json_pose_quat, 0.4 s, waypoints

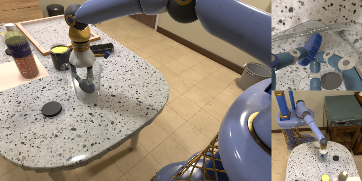R 291 -589 80, 4 3 -100, 80 60 4, 11, tips 0 -28 146, 7 2 146, -6 0 147. Camera 508 -92 530, -53 -51 -68, -75 66 9
{"arm": {"position": [0.291, -0.589, 0.080], "rotation": [0.010, 0.449, 0.893, 0.019], "gripper": 0.011, "thumb": [0.000, -0.028, 0.146], "index": [0.007, 0.002, 0.146], "middle": [-0.006, 0.000, 0.147]}}

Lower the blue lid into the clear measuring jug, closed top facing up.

{"arm": {"position": [0.288, -0.592, 0.076], "rotation": [-0.006, 0.449, 0.893, -0.017], "gripper": 0.013, "thumb": [0.000, -0.032, 0.147], "index": [0.005, 0.004, 0.145], "middle": [-0.005, 0.003, 0.147]}}
